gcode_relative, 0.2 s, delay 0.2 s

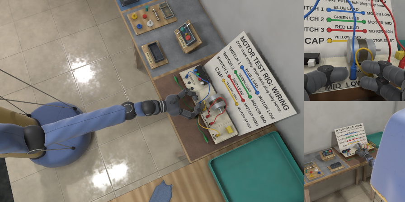R 987 -363 62, 96 -23 -17, -24 -97 -1, 20, tips 0 -22 158, 15 21 160, -15 21 160. Base. Camera 654 -548 1081, 11 27 -96, 92 -39 0

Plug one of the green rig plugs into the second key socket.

G91 G1 X-34.8 Y21.8 Z17.6 A2.0 B8.9 C3.1 S20.1
